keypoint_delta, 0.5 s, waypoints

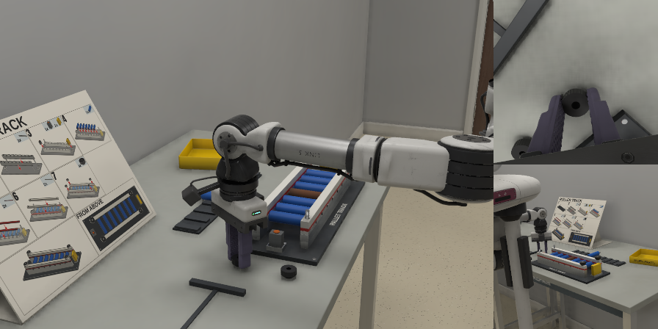R -17 514 944, 0 100 0, -55 0 84, 26. Base. Camera 1354, 0 34 94, 100 1 0

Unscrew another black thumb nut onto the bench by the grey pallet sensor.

R500501500508501489493501512 B500500500
